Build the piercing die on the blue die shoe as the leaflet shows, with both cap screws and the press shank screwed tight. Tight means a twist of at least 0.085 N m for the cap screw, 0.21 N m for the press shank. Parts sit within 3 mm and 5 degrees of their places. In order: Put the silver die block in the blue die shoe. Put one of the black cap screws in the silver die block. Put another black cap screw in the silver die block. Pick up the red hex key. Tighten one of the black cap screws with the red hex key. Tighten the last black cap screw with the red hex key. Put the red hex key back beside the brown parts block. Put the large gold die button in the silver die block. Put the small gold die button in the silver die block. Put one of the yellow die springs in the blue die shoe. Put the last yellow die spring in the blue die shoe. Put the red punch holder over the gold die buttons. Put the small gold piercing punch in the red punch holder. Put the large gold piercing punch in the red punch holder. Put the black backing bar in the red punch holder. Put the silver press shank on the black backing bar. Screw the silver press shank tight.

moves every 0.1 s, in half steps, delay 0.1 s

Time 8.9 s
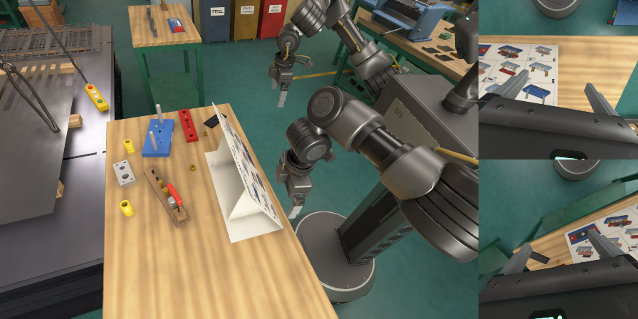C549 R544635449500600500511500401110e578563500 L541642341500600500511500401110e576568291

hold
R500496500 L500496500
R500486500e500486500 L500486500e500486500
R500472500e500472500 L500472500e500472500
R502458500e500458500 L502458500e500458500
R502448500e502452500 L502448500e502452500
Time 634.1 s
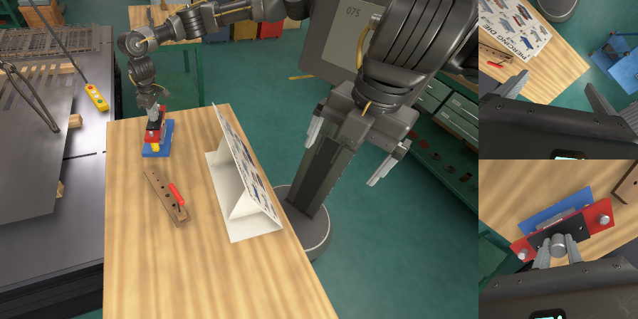C549 R421669449500600500478500402028e463588489 L549581321500600500574500433110e609508309

hold
hold
hold
R500500500500500500515
hold
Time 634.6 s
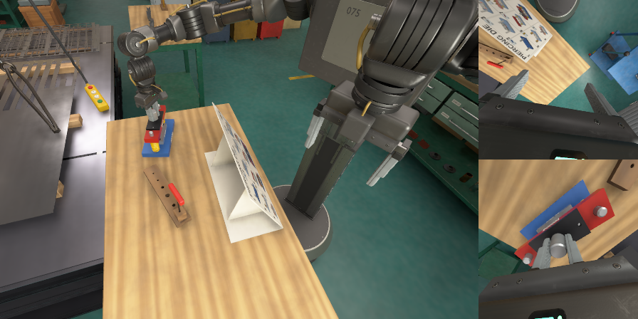C549 R421669449500600500467500406028e463588489 L549581321500600500574500433110e609508309

hold
hold
hold
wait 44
R502498500500516500500e496490503
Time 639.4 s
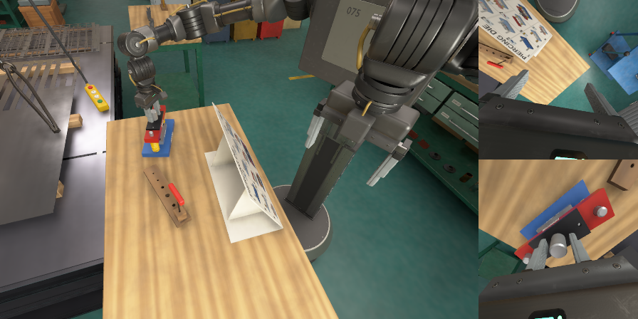C549 R421669449500600500467500406043e463588488 L549581321500600500574500433110e609508309

R502498500500532500500e494484503
R500498500500544500500e494480503
R500500500500544500500
R500500500500538500500
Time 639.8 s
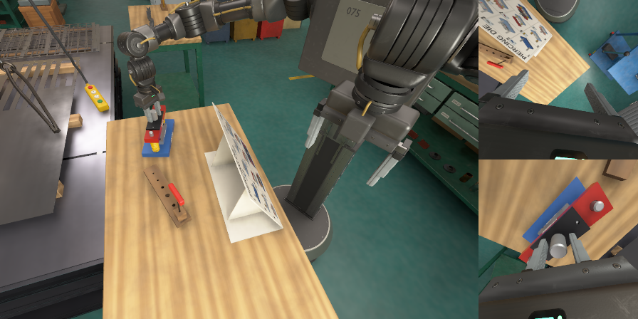C549 R421669449500600500452500412043e462586489 L549581321500600500574500433110e609508309

R500502502500524500500e504514499
hold
R500500500
hold
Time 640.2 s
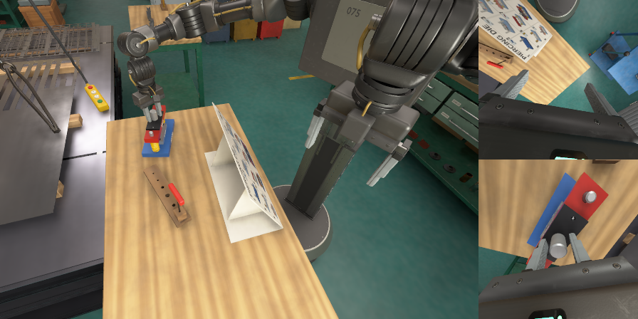C549 R421669449500600500436500423043e462587489 L549581321500600500574500433110e609508309

hold
hold
R500500500500500500497
hold
R500500500500500500497
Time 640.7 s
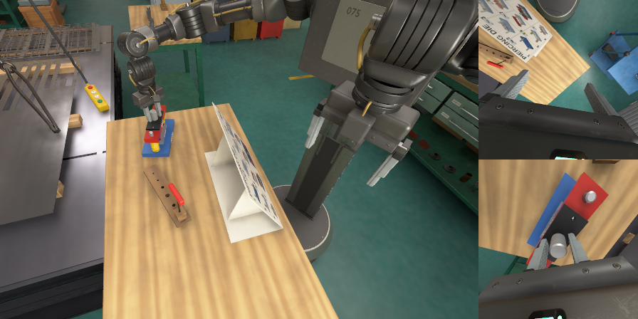C549 R421669449500600500437500423040e462587489 L549581321500600500574500433110e609508309

hold
R502500500500500500497
hold
R500500500500500500497
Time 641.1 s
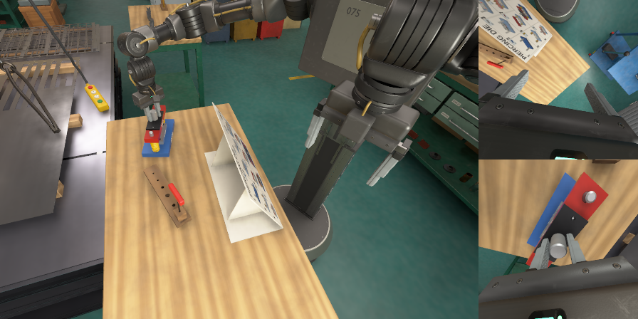C549 R421669449500600500437500423033e462587489 L549581321500600500574500433110e609508309

hold
R500498500500500500497
hold
R500500500500500500497
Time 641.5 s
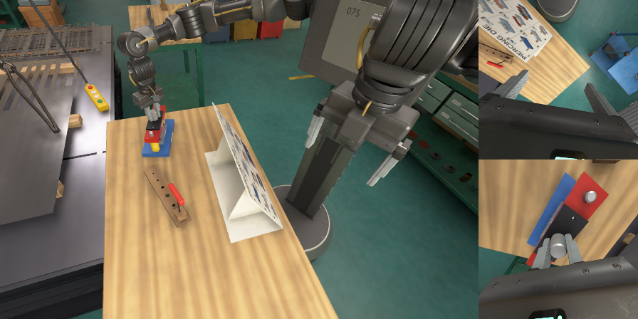C549 R421669449500600500437500423028e462587489 L549581321500600500574500433110e609508309

hold
hold
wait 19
R500500500500502500500
R498500500
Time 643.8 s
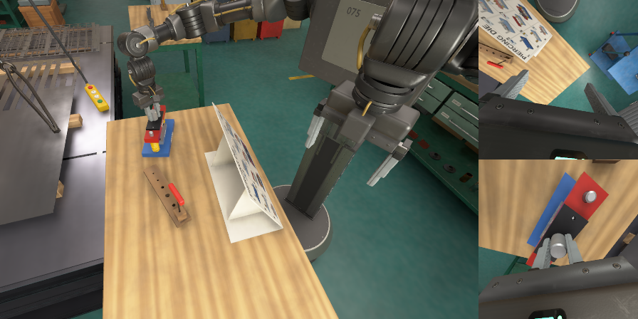C549 R421669449500600500437500423028e462587489 L549581321500600500574500433110e609508309

hold
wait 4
R500500500
hold
hold
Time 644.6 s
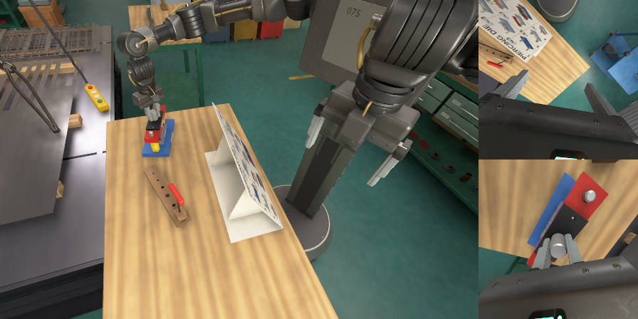C549 R421669449501600500436500423028e462587488 L549581321500600500574500433110e609508309

hold
hold
R498502500500502500500
hold
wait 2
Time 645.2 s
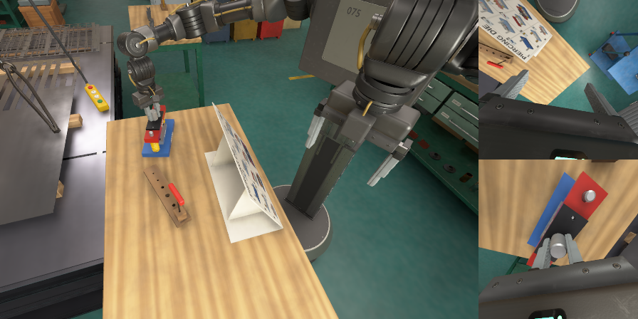C549 R421669449501600500435500424028e462587488 L549581321500600500574500433110e609508309

hold
hold
hold
R500500500
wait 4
R500500500500500500515
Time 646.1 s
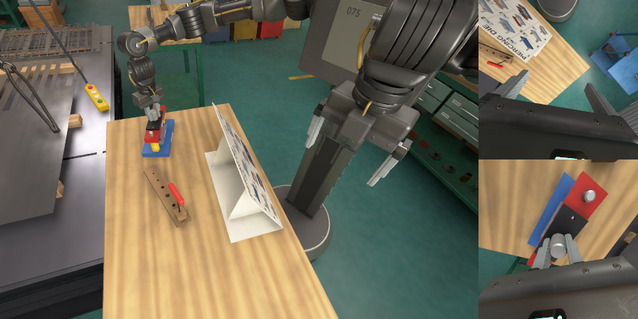C549 R421669449500600500435500424028e462587488 L549581321500600500574500433110e609508309

hold
hold
hold
hold
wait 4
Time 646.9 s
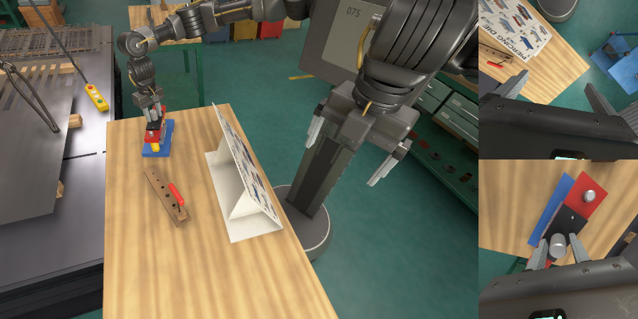C549 R421669449500600500435500424043e462587488 L549581321500600500574500433110e609508309

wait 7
R498500502
hold
hold
hold
R502500500500492500500
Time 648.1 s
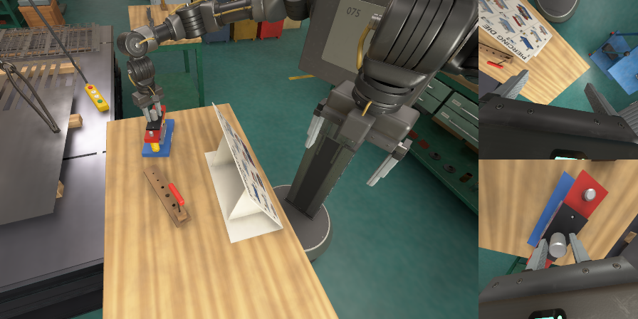C549 R420669449500600500435500424043e462587488 L549581321500600500574500433110e609508309

R502500500500476500500
R502500500500462500500
R500498498500456500500
R502500500500456500500
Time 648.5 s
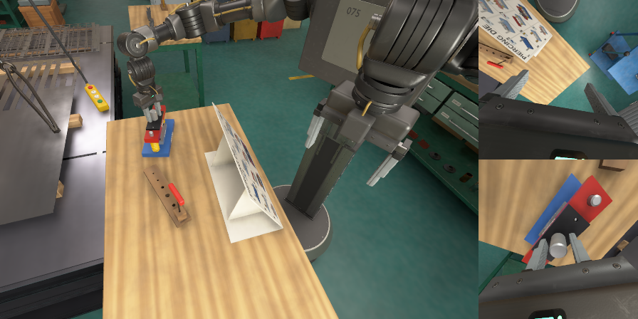C549 R421669449501600500449500414043e462587488 L549581321500600500574500433110e609508309

R502500500500456500500
R502500500500462500500
R500498498500478500500
hold
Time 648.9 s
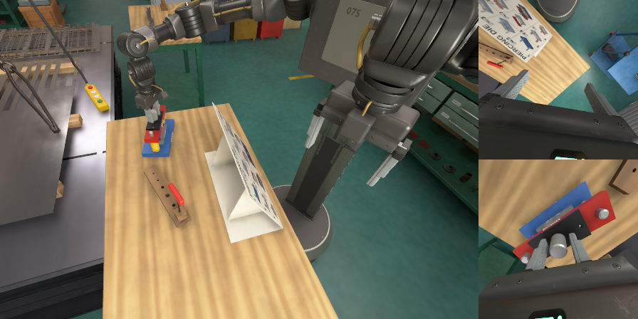C549 R421669449501600500474500403043e462586488 L549581321500600500574500433110e609508309

R500500500
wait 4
R500498500500500500497
hold
hold
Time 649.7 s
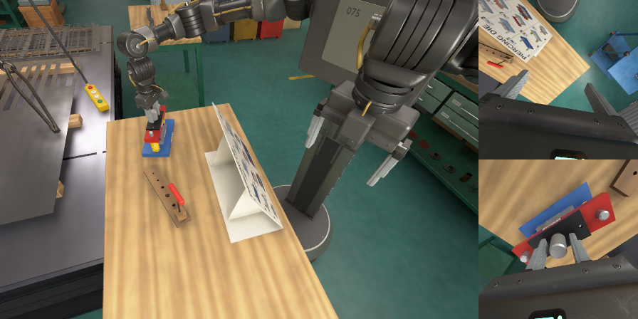C549 R421669449501600500475500403040e462586488 L549581321500600500574500433110e609508309

R500500502500500500497
hold
R502500500500500500497
hold
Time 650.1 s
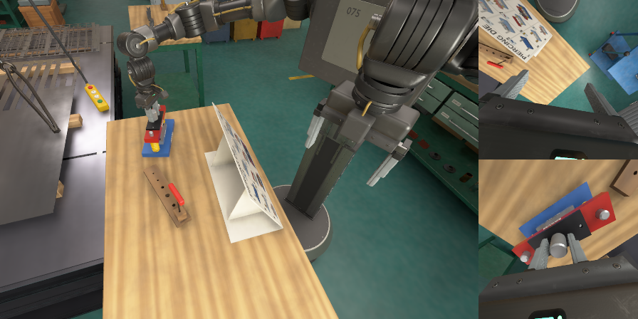C549 R421669449501600500475500403034e462586488 L549581321500600500574500433110e609508309

R500500500500500500497
R500500500
R500500500500500500497
hold
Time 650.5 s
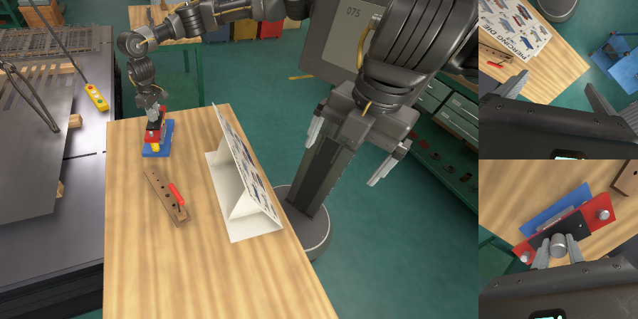C549 R421669449501600500475500403028e462586488 L549581321500600500574500433110e609508309

R500500500500500500497
hold
R500500500500500500497
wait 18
R500500500500510500500
R500500500500532500500
R500500500500552500500
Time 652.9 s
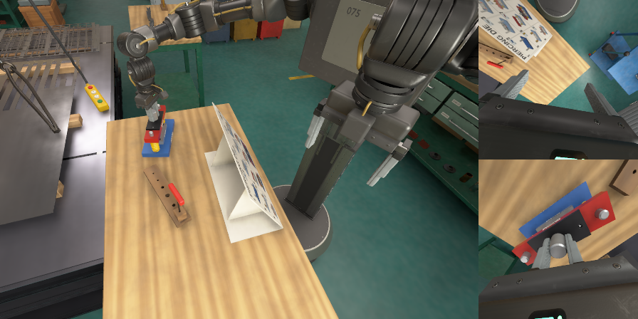C549 R421669449501600500471500404028e462586488 L549581321500600500574500433110e609508309

R500500500500550500500
R500500500500530500500
hold
R500500500500502500500
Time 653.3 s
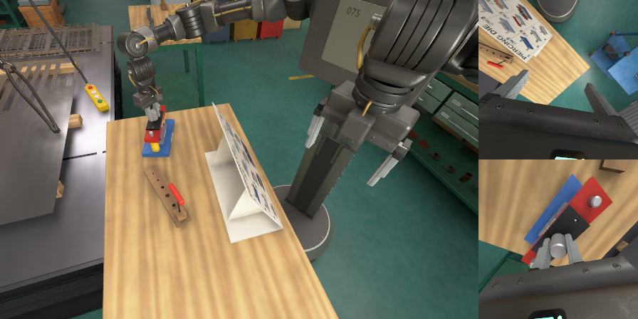C549 R421669449501600500447500415028e462587488 L549581321500600500574500433110e609508309

hold
hold
R500500500500500500515
hold
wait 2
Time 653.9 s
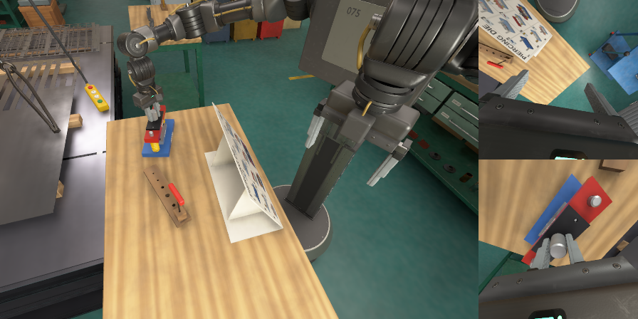C549 R421669449501600500446500416037e462587488 L549581321500600500574500433110e609508309

hold
hold
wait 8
R500500500500488500500
R500500500500464500500
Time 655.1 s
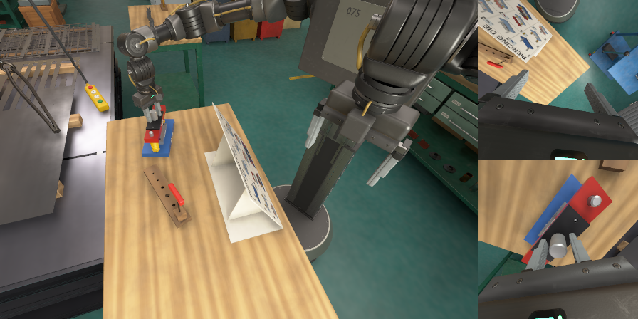C549 R421669449501600500447500415043e462587488 L549581321500600500574500433110e609508309

R502500500500442500500
R502498500500432500500
R502498500500430500500
R500498500500432500500
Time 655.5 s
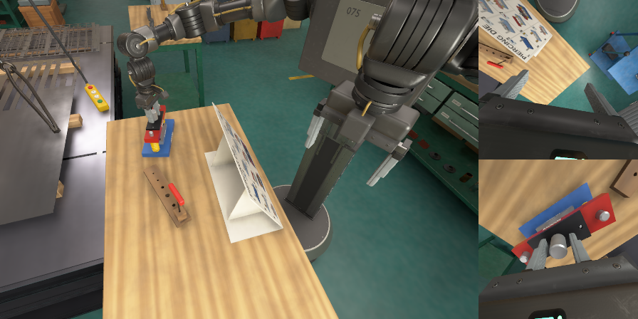C549 R421669449501600500481500402043e462586488 L549581321500600500574500433110e609508309

R500500502500432500500
R498500502500430500500
R500500502500430500500
R500500500500430500500
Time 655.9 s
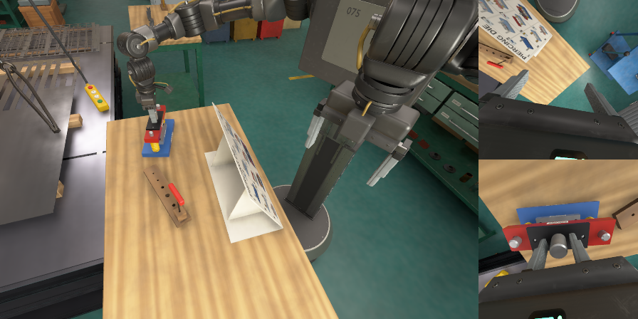C549 R421669449501600500527500404043e462585488 L549581321500600500574500433110e609508309

R500500500500430500500
R500498498500430500500
R500498500500430500500
R500500500500432500500
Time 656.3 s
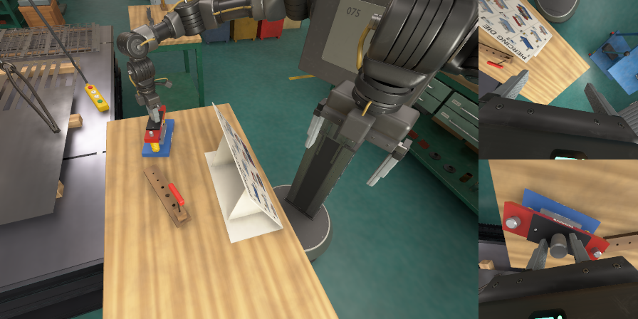C549 R421669449500600501568500426043e461584488 L549581321500600500574500433110e609508309

R500500500500430500500
R502500500500430500500
R502498500500432500500
R502500500502430500500
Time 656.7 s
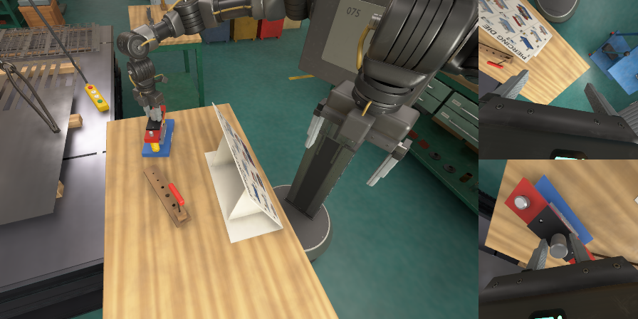C549 R421669449500600501593500464043e461583488 L549581321500600500574500433110e609508309

R500500500500442500500
R500500500500466500500
hold
hold
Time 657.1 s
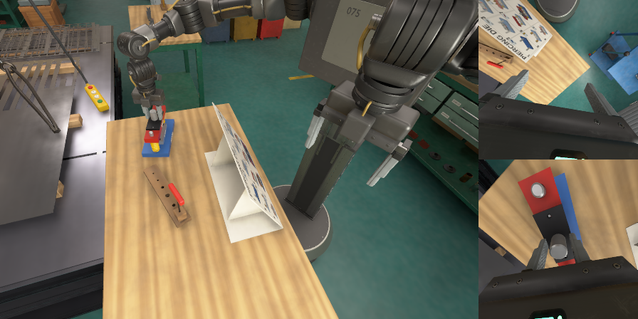C549 R421669449500600501600500496043e461582488 L549581321500600500574500433110e609508309

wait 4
R502500500500500500497
hold
hold
R500498500500500500497
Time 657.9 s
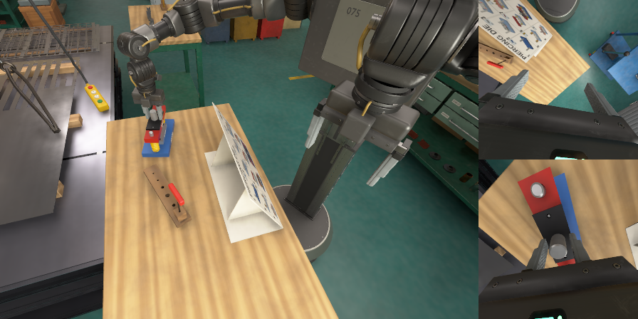C549 R421669449500600501600500496042e461582488 L549581321500600500574500433110e609508309

R500498500500500500497
hold
R500500500500500500497
hold
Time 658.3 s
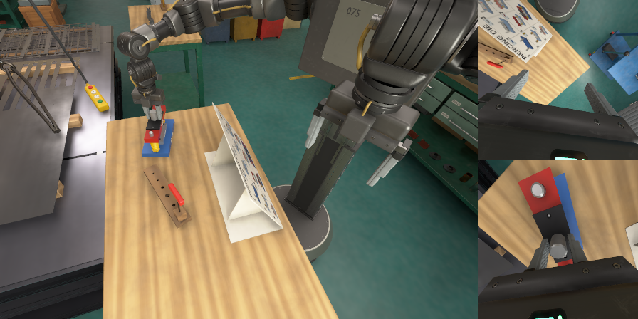C549 R421669449500600501600500496037e461582488 L549581321500600500574500433110e609508309

R500500500500500500497
hold
R500500500500500500497
hold
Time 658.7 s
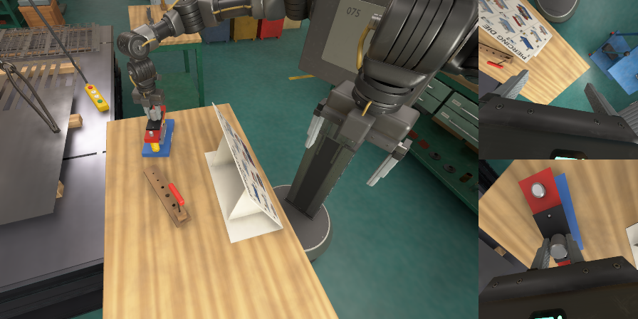C549 R421669449500600501600500496031e461582488 L549581321500600500574500433110e609508309

R500500500500500500497
hold
R500500500500500500497
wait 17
R500500500500514500500
R502500500500544500500
R502500500500570502500
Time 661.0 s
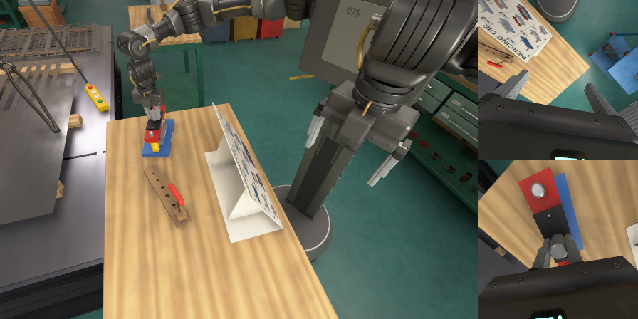C549 R421669449500600501600500494027e461582488 L549581321500600500574500433110e609508309

R502500500500582500500
R500500500500584500500
R500500500500584500500
R502500500500584502500
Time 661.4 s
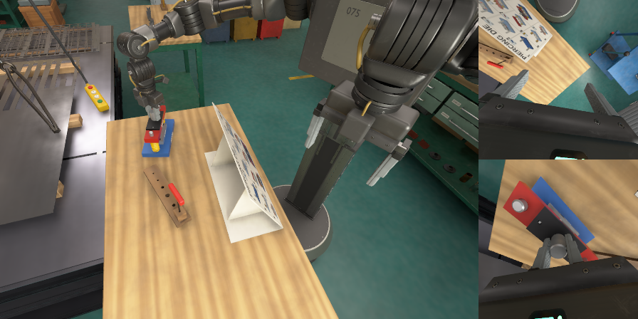C549 R421669449501600501585500447027e461583488 L549581321500600500574500433110e609508309

R500500500500584500500
R500500500500584500500
R500500500500584500500
R502500500500584502500
